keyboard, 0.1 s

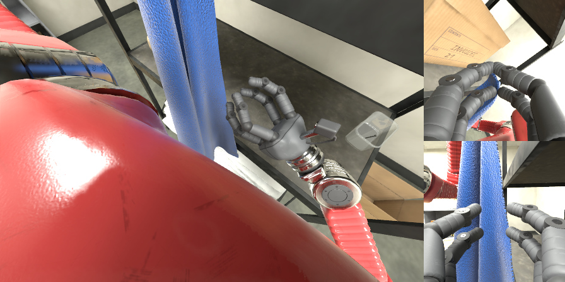R 60 224 194, -71 -29 64, 67 0 74, 31, tips 18 -23 146, 18 23 146, -18 23 147, -18 -23 147. L -72 -142 287, 100 0 -9, -6 -74 -66, 0, tips 18 3 146, 18 -6 147, -18 -4 146, -18 13 145. Head 43 66. Camera 1422, 0 91 41, 100 0 0

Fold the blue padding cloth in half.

R> d2 f19 s4 k1 l2 z7 thumb 0 -4 0 index 0 4 0 middle 0 4 0 ring 0 -4 0 L> d1 r11 s1
